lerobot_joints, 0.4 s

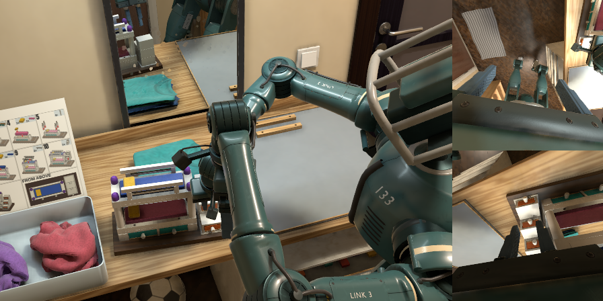R joints 93 32 -107 98 -102 90 -39, 479 -193 141, 9 -33 -94, 96 27 0, 30. L joints 111 27 -73 94 -68 114 -106, 406 95 435, 0 0 -100, 0 -100 0, 110. Torso joints 412. Base. Camera 337 821 1205, 8 -75 -65, -100 -9 -1
{"right_j1.pos": 93.2, "right_j2.pos": 32.4, "right_j3.pos": -107.0, "right_j4.pos": 98.3, "right_j5.pos": -102.3, "right_j6.pos": 90.1, "right_j7.pos": -38.7, "right_grip.pos": 28, "left_j1.pos": 110.9, "left_j2.pos": 26.7, "left_j3.pos": -73.1, "left_j4.pos": 93.5, "left_j5.pos": -67.9, "left_j6.pos": 113.8, "left_j7.pos": -105.6, "left_grip.pos": 100, "t1.pos": 412.1, "forward.pos": 0.0, "left.pos": 0.0, "turn_left.pos": 0.0}

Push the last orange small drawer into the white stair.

{"right_j1.pos": 96.0, "right_j2.pos": 37.0, "right_j3.pos": -97.4, "right_j4.pos": 100.9, "right_j5.pos": -89.4, "right_j6.pos": 89.2, "right_j7.pos": -42.3, "right_grip.pos": 28, "left_j1.pos": 110.9, "left_j2.pos": 26.8, "left_j3.pos": -73.1, "left_j4.pos": 93.5, "left_j5.pos": -67.9, "left_j6.pos": 113.8, "left_j7.pos": -105.6, "left_grip.pos": 100, "t1.pos": 412.1, "forward.pos": 0.0, "left.pos": 0.1, "turn_left.pos": 0.0}
